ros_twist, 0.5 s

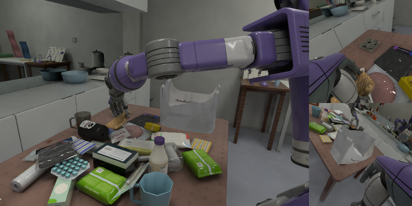R 481 -364 304, -5 2 -100, 36 93 0, 31, tips 15 15 124, 15 79 125, 6 43 74, -10 40 66. L 515 481 129, -3 -35 -94, -98 -15 9, 48, tips 16 -21 124, 21 -88 126, 4 -81 126, -12 -84 121. Base. Camera -292 747 465, 84 -44 -31, -45 -89 4

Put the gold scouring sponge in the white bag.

right_twist: {linear: {x: 0.000, y: 0.000, z: 0.000}, angular: {x: 0.00, y: 0.00, z: 0.00}}
right_gripper: {position: 0.032}
right_thumb: {thumb_x: 0.000, thumb_y: 0.000, thumb_z: 0.000}
right_index: {index_x: 0.000, index_y: 0.000, index_z: 0.000}
right_middle: {middle_x: 0.000, middle_y: 0.000, middle_z: 0.000}
right_ring: {ring_x: 0.000, ring_y: 0.000, ring_z: 0.000}
left_twist: {linear: {x: -0.022, y: -0.097, z: 0.186}, angular: {x: 0.12, y: -0.02, z: -0.39}}
left_gripper: {position: 0.049}
left_thumb: {thumb_x: -0.002, thumb_y: 0.005, thumb_z: 0.001}
left_index: {index_x: 0.000, index_y: -0.002, index_z: 0.000}
left_middle: {middle_x: 0.000, middle_y: 0.003, middle_z: -0.002}
left_ring: {ring_x: 0.000, ring_y: 0.004, ring_z: 0.000}
cmd_vel: {linear: {x: 0.000, y: 0.000}, angular: {z: 0.000}}
